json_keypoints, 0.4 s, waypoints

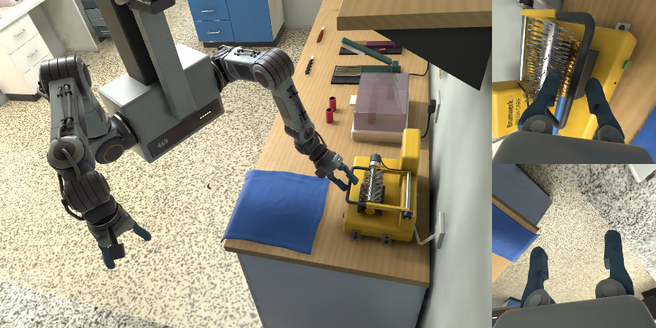R 376 -346 427, 0 0 -100, 0 -100 0, 72. L 460 270 148, 74 15 -65, -58 -33 -74, 30. Base. Camera 949 -380 1044, -62 39 -68, 66 73 -18
{"right": {"points": [376.3, -346.4, 547.4, 376.3, -300.3, 427.4, 376.3, -392.3, 427.4]}, "left": {"points": [371.1, 251.9, 226.1, 445.7, 261.4, 129.4, 474.7, 278.0, 166.2]}, "base": [0.0, 0.0, 0.000]}

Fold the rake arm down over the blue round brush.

{"right": {"points": [376.2, -346.3, 547.4, 376.2, -300.3, 427.4, 376.2, -392.3, 427.4]}, "left": {"points": [311.1, 240.1, 293.8, 374.2, 243.0, 182.3, 426.5, 273.0, 248.8]}, "base": [-0.1, 0.2, 0.000]}
